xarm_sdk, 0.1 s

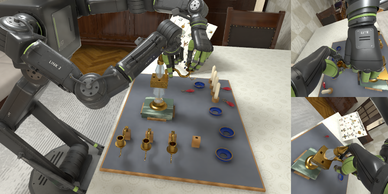R 537 -36 209, 17 6 -98, -4 100 5, 29, tips 15 24 125, 24 69 125, 6 69 126, -10 40 66, -21 39 60. L 614 -32 238, -20 -11 -97, -44 90 -1, 16, tips 15 -29 124, 25 -59 125, 7 -60 125, -10 -43 56, -22 -42 51. Base. Camera 549 -860 616, -11 83 -54, 99 14 1
right.set_servo_cartesian([536.8, -36.0, 208.6, 176.9, 9.8, -178.0])
right.set_gripper_position(261)
right.move_thumb(14.6, 24.4, 124.6)
right.move_index(23.9, 68.8, 125.3)
right.move_middle(6.4, 68.9, 125.6)
right.move_ring(-9.6, 40.1, 66.2)
right.move_little(-21.1, 38.9, 59.5)
left.set_servo_cartesian([614.2, -32.5, 237.7, -179.3, -13.4, -153.9])
left.set_gripper_position(139)
left.move_thumb(15.5, -28.6, 124.2)
left.move_index(24.6, -58.5, 125.4)
left.move_middle(7.2, -60.1, 125.3)
left.move_ring(-10.2, -43.2, 55.8)
left.move_little(-21.8, -41.8, 50.8)
base.move(0.0, 0.0, 0.0)

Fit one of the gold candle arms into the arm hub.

right.set_servo_cartesian([536.5, -36.0, 208.8, 177.0, 9.8, -178.0])
right.set_gripper_position(264)
right.move_thumb(14.8, 24.3, 124.6)
right.move_index(23.9, 69.3, 125.9)
right.move_middle(5.7, 69.2, 125.7)
right.move_ring(-9.7, 40.1, 65.8)
right.move_little(-20.9, 38.9, 59.7)
left.set_servo_cartesian([613.2, -32.8, 235.7, -179.5, -13.5, -154.1])
left.set_gripper_position(5)
left.move_thumb(19.0, -60.5, 111.2)
left.move_index(20.7, -41.9, 118.6)
left.move_middle(5.7, -44.7, 118.0)
left.move_ring(-10.7, -43.6, 55.2)
left.move_little(-21.2, -41.0, 51.1)
